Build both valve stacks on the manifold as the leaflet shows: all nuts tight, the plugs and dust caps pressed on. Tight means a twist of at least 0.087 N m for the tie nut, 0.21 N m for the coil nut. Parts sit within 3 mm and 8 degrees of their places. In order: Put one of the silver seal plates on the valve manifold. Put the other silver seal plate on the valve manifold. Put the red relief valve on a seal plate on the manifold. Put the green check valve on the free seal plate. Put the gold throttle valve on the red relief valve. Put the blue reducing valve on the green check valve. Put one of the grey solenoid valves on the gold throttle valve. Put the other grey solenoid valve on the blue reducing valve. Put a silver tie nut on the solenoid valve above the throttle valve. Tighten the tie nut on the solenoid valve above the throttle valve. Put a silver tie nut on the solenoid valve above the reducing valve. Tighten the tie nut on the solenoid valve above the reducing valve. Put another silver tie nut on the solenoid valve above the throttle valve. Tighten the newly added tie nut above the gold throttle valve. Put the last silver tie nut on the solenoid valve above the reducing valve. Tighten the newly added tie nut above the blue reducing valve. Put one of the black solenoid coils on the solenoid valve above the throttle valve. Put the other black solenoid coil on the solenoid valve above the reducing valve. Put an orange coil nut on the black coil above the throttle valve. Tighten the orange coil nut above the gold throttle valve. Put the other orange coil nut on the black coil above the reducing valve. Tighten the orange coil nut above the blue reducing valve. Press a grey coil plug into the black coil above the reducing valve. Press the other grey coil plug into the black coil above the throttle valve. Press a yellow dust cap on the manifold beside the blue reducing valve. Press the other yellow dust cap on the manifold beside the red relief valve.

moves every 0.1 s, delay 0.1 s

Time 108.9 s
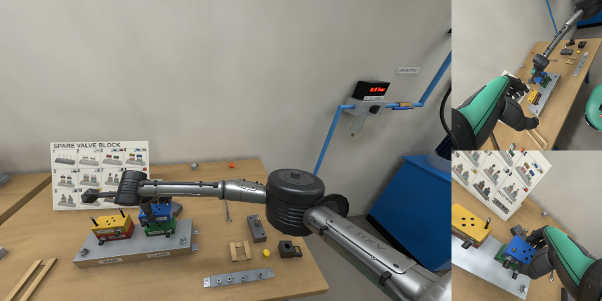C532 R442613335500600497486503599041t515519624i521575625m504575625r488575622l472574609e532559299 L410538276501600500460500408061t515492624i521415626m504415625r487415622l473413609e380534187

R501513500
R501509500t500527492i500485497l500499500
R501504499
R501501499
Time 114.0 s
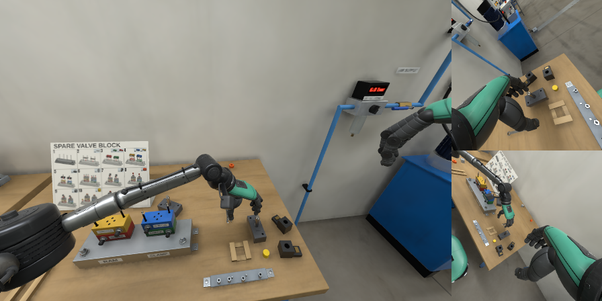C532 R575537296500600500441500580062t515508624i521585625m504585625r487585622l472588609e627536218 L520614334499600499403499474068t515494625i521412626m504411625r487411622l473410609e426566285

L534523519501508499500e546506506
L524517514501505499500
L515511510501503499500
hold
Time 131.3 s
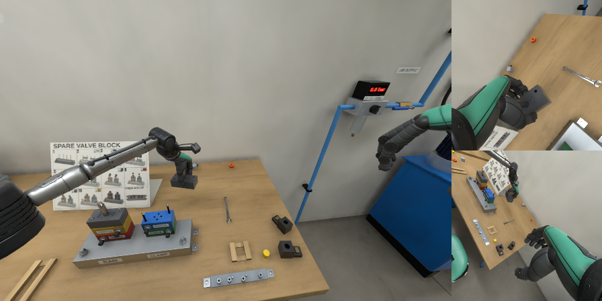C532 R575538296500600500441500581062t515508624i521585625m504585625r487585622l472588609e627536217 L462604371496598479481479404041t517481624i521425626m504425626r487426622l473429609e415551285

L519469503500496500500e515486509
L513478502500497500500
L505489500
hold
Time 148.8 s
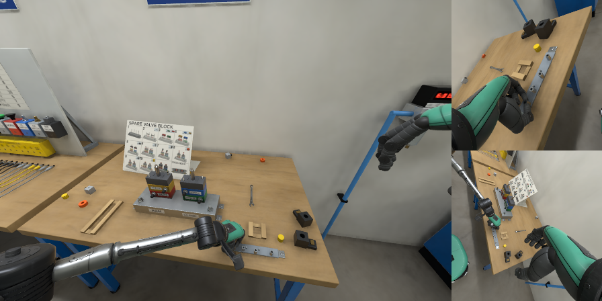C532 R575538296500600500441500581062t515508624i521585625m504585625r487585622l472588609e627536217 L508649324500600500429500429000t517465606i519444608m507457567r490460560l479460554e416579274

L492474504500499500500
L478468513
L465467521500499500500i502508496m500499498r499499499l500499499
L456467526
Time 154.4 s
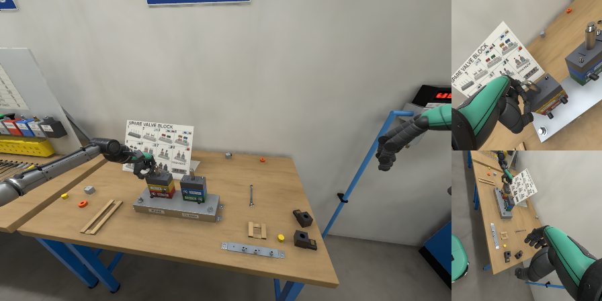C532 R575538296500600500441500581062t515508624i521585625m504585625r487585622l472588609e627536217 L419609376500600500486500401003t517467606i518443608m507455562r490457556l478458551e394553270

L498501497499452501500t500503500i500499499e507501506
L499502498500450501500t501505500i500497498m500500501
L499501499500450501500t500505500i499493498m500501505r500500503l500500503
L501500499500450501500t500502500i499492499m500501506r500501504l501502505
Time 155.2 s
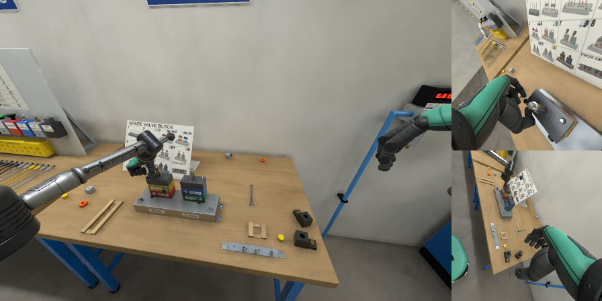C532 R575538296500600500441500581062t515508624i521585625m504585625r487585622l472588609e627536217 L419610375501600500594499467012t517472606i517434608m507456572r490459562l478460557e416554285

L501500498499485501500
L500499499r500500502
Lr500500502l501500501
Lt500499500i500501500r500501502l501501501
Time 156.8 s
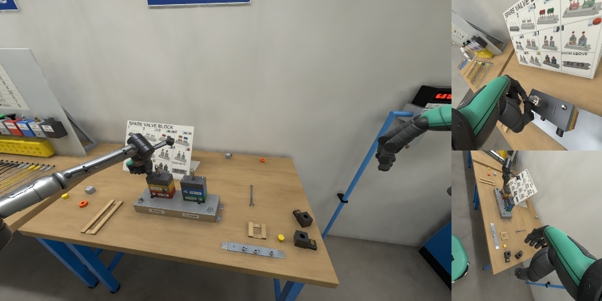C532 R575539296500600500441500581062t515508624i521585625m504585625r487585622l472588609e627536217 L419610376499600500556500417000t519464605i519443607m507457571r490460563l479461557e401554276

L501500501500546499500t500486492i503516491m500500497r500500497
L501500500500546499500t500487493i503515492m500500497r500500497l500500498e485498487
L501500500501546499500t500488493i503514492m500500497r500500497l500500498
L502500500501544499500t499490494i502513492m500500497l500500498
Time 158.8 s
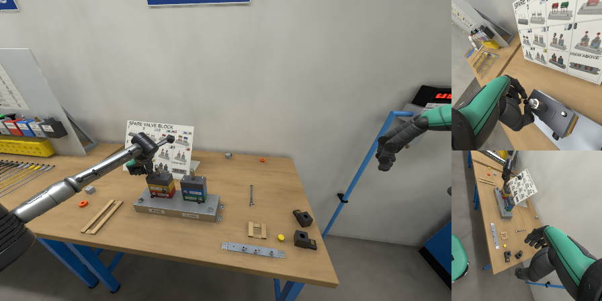C532 R575538296500600500441500581062t515508624i521585625m504585625r487585622l472588609e627536217 L419610376500600501589500455004t517467607i518439608m506457574r491460566l479461560e414560283

Li500505500
L501500498499499500500t501496497i501505497m500500499r499500499l500500499
L499500499499523500500t501487494i502511493m500500497r500500497l500500498e474502489
L499500500499538500500t502480490i503516489r500500497l501500497
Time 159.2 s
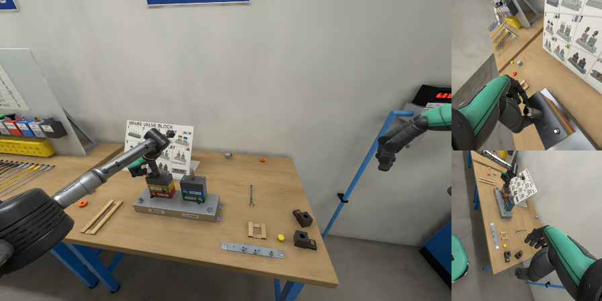C532 R575539296500600500441500580062t515508624i521585625m504585625r487585622l472588609e627536217 L419610375500600500593500463000t518465605i519443607m506457573r490460565l479461559e416559284

L499500500500545500500t502483491i504516489m500500497r500500497
L499500500500547499500t502482490i504518489m500500497r500500497l501499497
L499500500500547499500m500500497r500500497e466499476
L499501500500546499500t502484490i504517489m500500497r500500497l500500498
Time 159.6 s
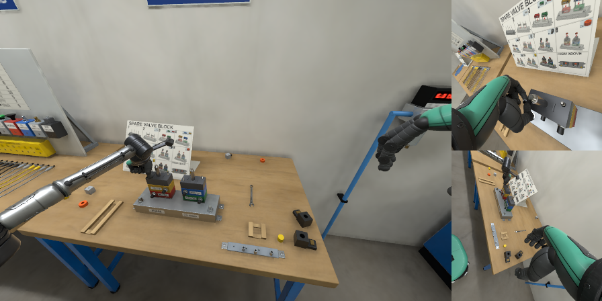C532 R575538296500600500441500581062t515508624i521585625m504585625r487585622l472588609e627536217 L419610376500600500551500414000t518464606i518443608m506457569r490460561l479460555e401560275

L499501500500546499500t502485491i503515490m500500497r500500497l500500498
L500501500500547499500t502487492i503514491m500500497l500500498
L500501500501546499500t501489494i502512492m500500497r500499497l500499498
L500501500501545499500t501491495i502511493m500500497l500499498
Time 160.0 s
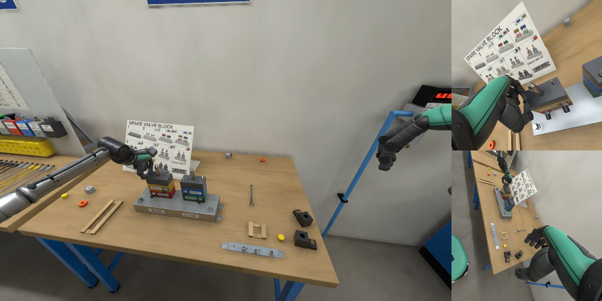C532 R575538296500600500441500581062t515508624i521585625m504585625r487585622l472588609e627536217 L419610376500600500487500401000t518463606i521443608m506457565r491460558l479460553e396559270

L501501500500545499500t501492496i500510494m500499498
L501500500500542500500t502494497i496509494
L501500500501526499500t501498499i499503498m500500501
L500500500501505499500t501500500i503501500r500500501l500500501
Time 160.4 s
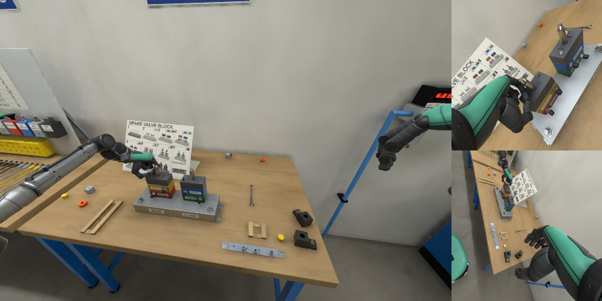C532 R575538296500600500441500581062t515508624i521585625m504585625r487585622l472588609e626536217 L419610376500600500438500421000t517464605i521443608m506456564r491459557l479459552e402559276

L499500499500482500500t500501500i504499500e486498490
L499500498499465500500t500502500i502498500
L500500498500457500500t500503500i501497500e484504484
L501501499500454500500t500505500i500494500m500500503r500500502l500500501e497515491
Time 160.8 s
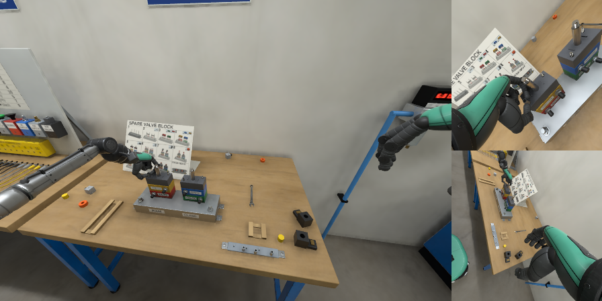C532 R575538296500600500441500580062t515508624i521585625m504585625r487585622l472588609e627536217 L419610376500600500474500404002t517466605i525441608m506456565r491459558l478459553e397560271

L501500500500452500500t500505502i497492500m500500506r500501504l501502503e508520498
L500500500500448500500t500504501i495494500m500500506
L500499500500445501500t500498501i494503500m500500507r499500506l500501506
L500499500499443501500t500495500
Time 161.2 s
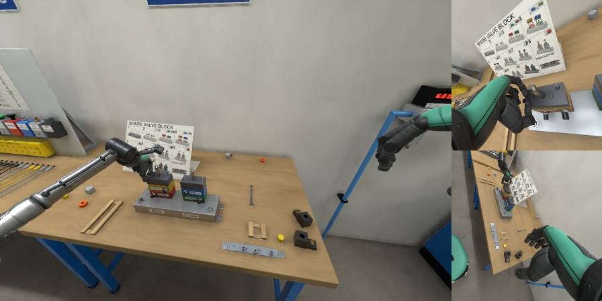C532 R575539296500600500441500581062t515508624i521585625m504585625r487585622l472588609e627536217 L419611376501600500544500410010t517470607i520435608m506457572r491460562l479461556e402566272

L501499499499442501500i498505500
L502500499499444501500i500506500
L502500499499450501500t501501499i500502499
L502499499499470501500t501495496i501507496m500500498r500500499l501500499
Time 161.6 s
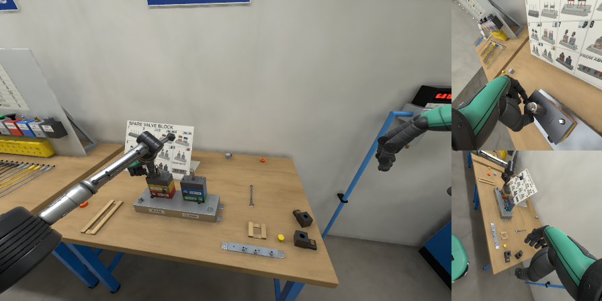C532 R575539296500600500441500581062t515508624i521585625m504585625r487585622l472588609e627536217 L419610376501600501594500467002t517466607i518442608m506457574r490460566l478461560e420564284

L501500499499494501500t502488493i503511492m500500497r500500497l501500497
L499500499499519501500t502481489i504518488m500500497e478504490
L499500499499536500500m500500497r500500497l501500497
L499500500499545500500i502518489m500500497r500500497l501499498
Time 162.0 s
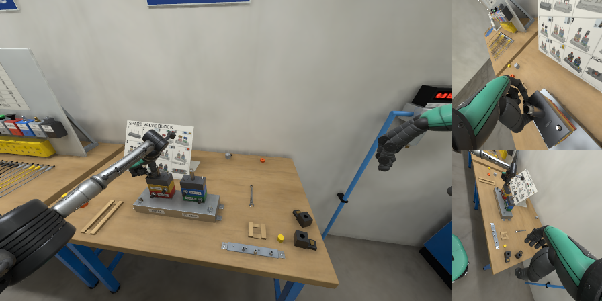C532 R575539296500600500441500581062t515508624i521585625m504585625r487585622l472588609e627536217 L420610376499600500588501452000t517464605i519443607m506457571r490460563l479461557e415564282

L498501500500547499500t503483490m500500497l501499498
L498501499500547499500t502484491i503517489m500500497r500500497l500500498
L499501499500547499500t502486491i503515490m500500497l500500498e471499479
L499502500500547499500t502488493i503513491m500500497r500499497l500500498
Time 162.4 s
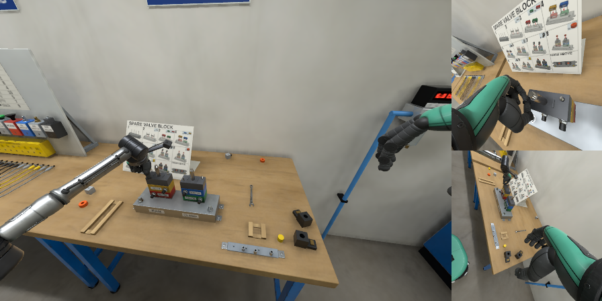C532 R575538296500600500441500581062t515508624i521585625m504585625r487585622l472588609e627536217 L419610376499600500539500408000t518464606i519443608m506457567r490460559l479460554e401566272

L499502500500547499500t501489494i502512493m500500497l500499498
L499501500500547500500t501490495i502511494r500499498
L500501500500547500500m500499498r500499498l500499499
L500501500501547499500t501491495l500499499
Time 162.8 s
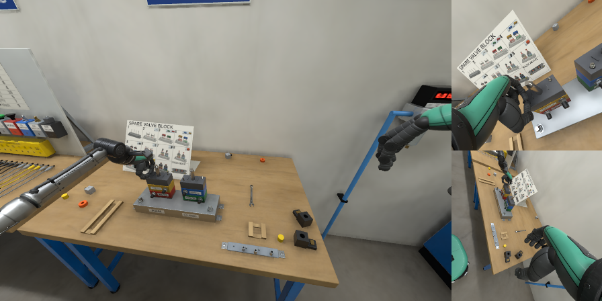C532 R575538296500600500441500581062t515508624i521585625m504585625r487585622l472588609e627536217 L419610376499600500474499403000t518463605i522443608m506456564r490459557l478459552e399564271

L501500500501545499500t501492496i499510494m500499499r500499499
L501500500501530499500r500499499
hold
Lt502493496i499509494
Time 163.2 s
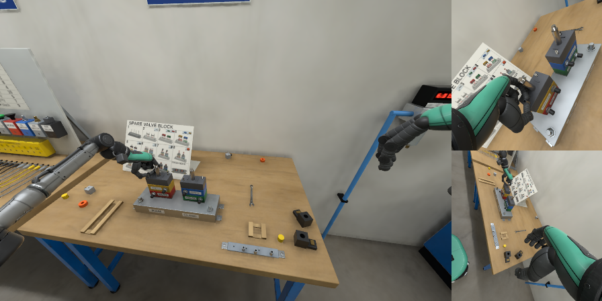C532 R575538296500600500441500581062t515508624i521585625m504585625r487585622l472588609e627536217 L419610376500600501436500423000t517464605i522444608m506455563r490457556l478458551e405562276

L500500500500500500500i499509494
hold
hold
L499500499499497500500t502494497i501507496
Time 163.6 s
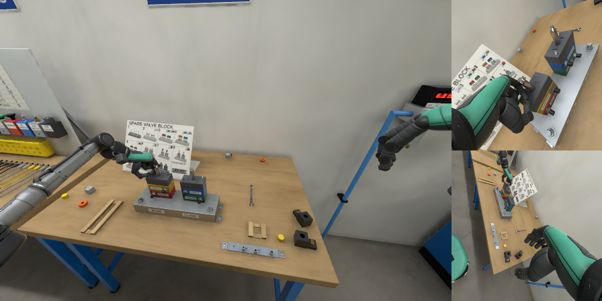C532 R575538296500600500441500581062t515508624i521585625m504585625r487585622l472588609e627536217 L419610376500600501436500423000t518464605i519444608m506455563r490457556l478458551e405562277

L498500499499491500500t500497499i500503499
L498500498499476500500t499500500i501500500
L498501498499462500500t499501500i500499500e483512480
L499501498500453500500t500502501i501498500e492521483
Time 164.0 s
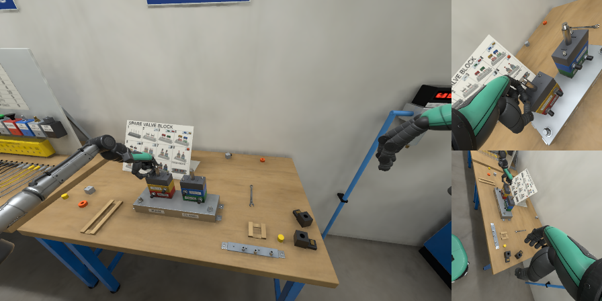C532 R575538296500600500441500580062t515508624i521585625m504585625r487585622l472588609e627536217 L419610376500600499462499407001t517465605i520442608m506455563r490457556l478458551e400565272

L499501498500448500500t500504501i500498499e504523491
L499500499500444500500t500506500i499495499m500500501r500500501l500500501
L500499500500443501500t500505501i498493499m500501505r500500503
L501499499500442501500t500495500i498500500m500501511r500502510l501502508
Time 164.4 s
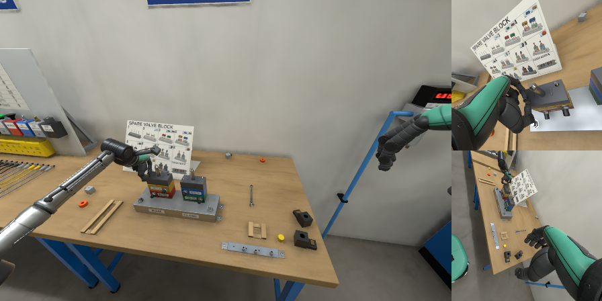C532 R575538296500600500441500580062t515508624i521585625m504585625r487585622l472588609e627536217 L419611375501600500537499407009t517470606i519436607m506456564r490458557l478458552e404572271

L502499499499442501500t500496500i499500500
L502499500499444501500t500496500i499500500
L503499500499447501500t500497500i500498500
L502499499499461501500t500500499i500502499
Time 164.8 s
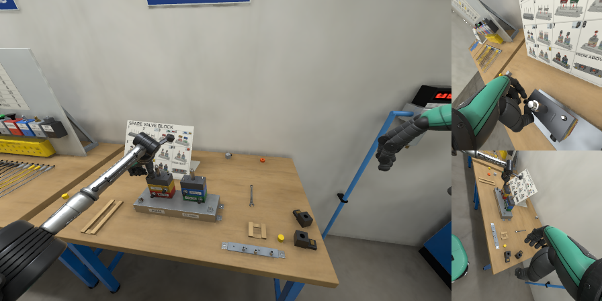C532 R575538296500600500441500581062t515508624i521585625m504585625r487585622l472588609e627536217 L419610375501600501593499462006t517467607i518435608m506456574r490459566l479461559e421569282

L502499499499485501500t502494496i502509497m500500498r500500498l500500499
L500500500499510501500t502487492i503515493m500500497r500500497l500500497
L498500500499530500500t503483490i504517490m500500497e469511484
L497500500500542500500i502514492m500500497r500500497
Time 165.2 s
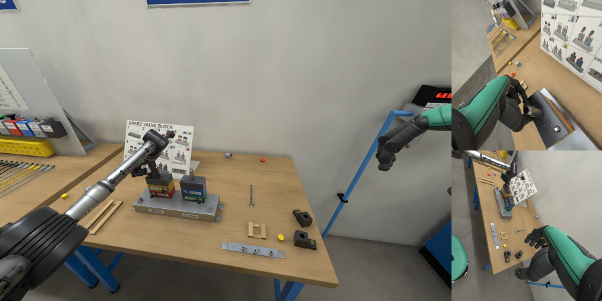C532 R575538296500600500441500581062t515508624i521585625m504585625r487585622l472588609e626536217 L419610375500600500591500458000t517464605i519442606m506456571r490459563l479460557e420569282

L498500500500546500500t503483490i503515491m500500497r500500497l501499498
L498501500500547500500m500500497l501499498
L499501501500547499500t503482489i502516490m500500497r500500497l501499498
L499501501500547499500m500500497l500500498e475497483
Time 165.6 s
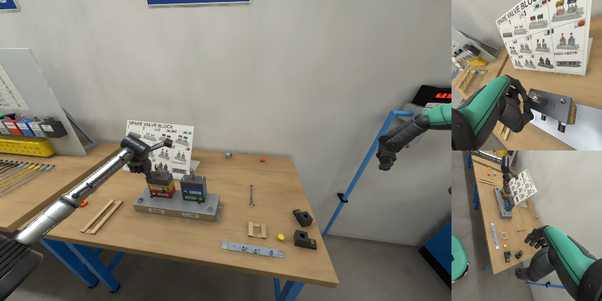C532 R575538296500600500441500580062t515508624i521585625m504585625r487585622l472588609e627536217 L419610376500600500546500411000t518463605i519442606m507456568r490459560l479460554e406572272

L499501501500547499500m500500497r500499497l500500498
L499501501500547499500
L500501501501547499500i503516490m500499498r499499498l500499498
L500501501501547499500
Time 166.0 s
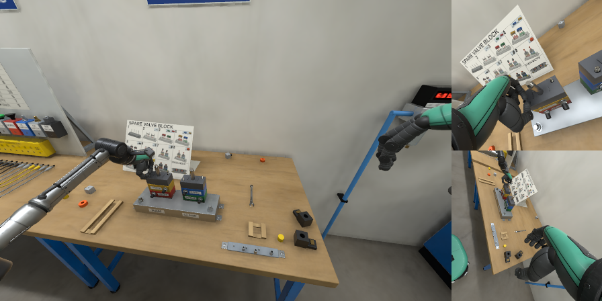C532 R575538296500600500441500581062t515508624i521585625m504585625r487585622l472588609e627536217 L419610376500600499481499402000t518463605i519442606m507456564r490459557l479459552e401569270

L500501501501547500500t502483490i503516491m500499498r499499499
L501500500501536500500t501491495i501509496m500500499
L501500500501515499500t500501500i499500500m500501501r501500501l500501501
L500501499500490499500i500499500
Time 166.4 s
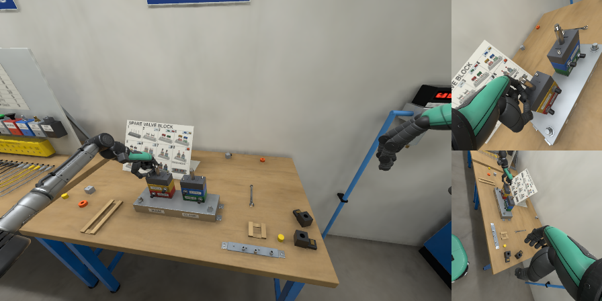C532 R575538296500600500441500581062t515508624i521585625m504585625r487585622l472588609e627536217 L419610376500600500438500421000t517463605i519442607m507456563r490458557l478459551e406565276

L500501498499468500500t500502500i499498500e492520483
L500501498499455501500t500503501i500497500e500530482
L499500499500447500500i500497500
L499500500500443500500t500506500i499495500m500500504r499501502l500500502e511518496
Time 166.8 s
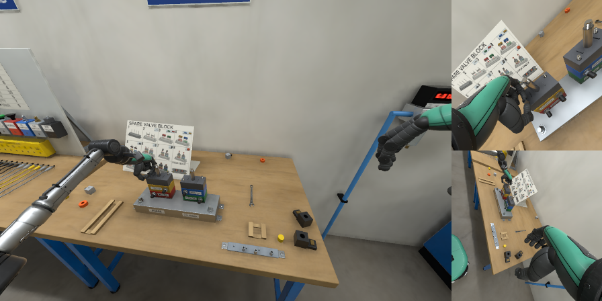C532 R575538296500600500441500580062t515508624i521585625m504585625r487585622l472588609e627536217 L419611375501600499491499400004t517466606i519438607m507456564r491458558l478460552e405575270

L500499500500442501500t500505500i499495500m500500506l500500503
L502499500500442501500t500495500i500503501m500500509r499501508l501501507
L502499500500442501500t500496501i500504501
L502499500499443501500r500500505
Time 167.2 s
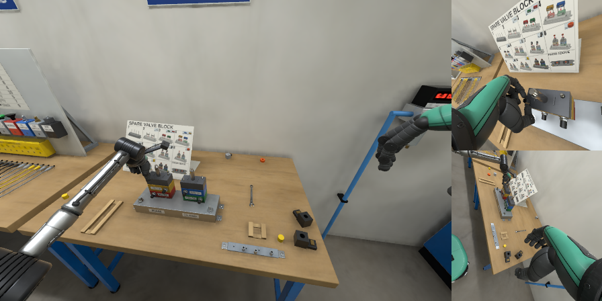C532 R575538296500600500441500580062t515508624i521585625m504585625r487585622l472588609e627536217 L419611375502600501567499426003t517466606i518438608m507457573r490460565l479461559e415577275

L502499500499446501500i500505500
L502498500499455502500t500502499i500501499
Lt501496497i501506497m500500499r500500499l500500499
L500499499499502501500t502489493i502510493m500500497r500500497l500500497
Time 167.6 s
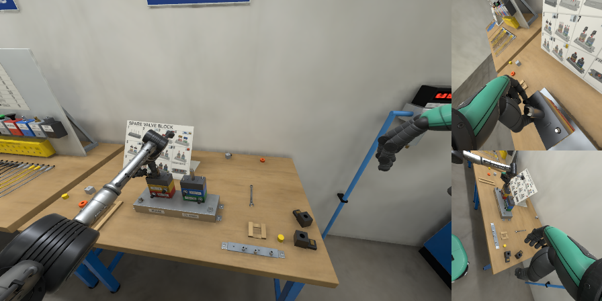C532 R575539296500600500441500581062t515508624i521585625m504585625r487585622l472588609e626536217 L419610375500600501597500476002t517466606i518441607m507456574r490460566l479461560e429570284

L499500499499525500500t503481489i504517489
L498500499500540500500m500500497r500500497e464520478
L498500500500546500500t502482490i503517490m500500497r500500497l501499498
L499500500500547500500i504517490m500500497l501499498
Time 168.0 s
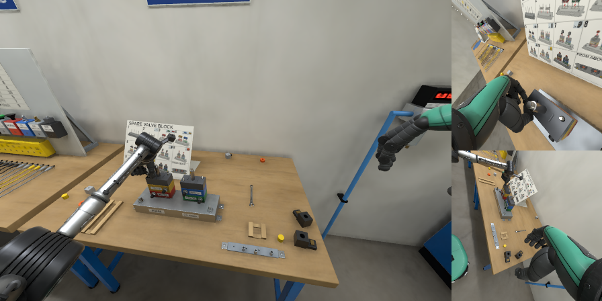C532 R575538296500600500441500581062t515508624i521585625m504585625r487585622l472588609e627536217 L419610376500600500575500434000t518464605i519443607m507456570r490460562l479460556e418576277

L499500500500547499500m500500497r500500497l501499498
L499501500500547499500t502484490i503516490m500500497l500500498
L499501500500547499500t502485491i503515491m500500497r500499497l500500498e478496488
L499501500501547499500t502486491i503514491m500500497l500500498
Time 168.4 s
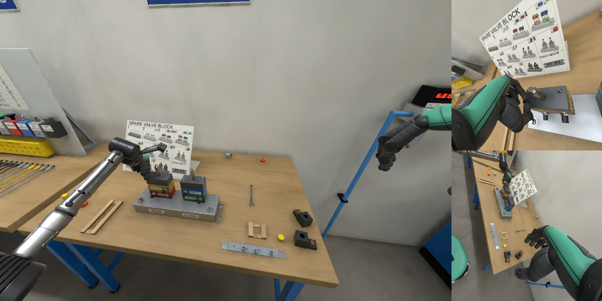C532 R575538296500600500441500581062t515508624i521585625m504585625r487585622l472588609e627536217 L419610376500600499518499402000t517463606i519443607m507456566r490459559l479460554e408577270

L500501500501547499500t502487492i503513492m500500497r500499498l500499498
L500501500501546499500t502488492m500499498r500499498
L500500500500546500500t502488493l500499499
L500500500500540500500t501492496i502509496
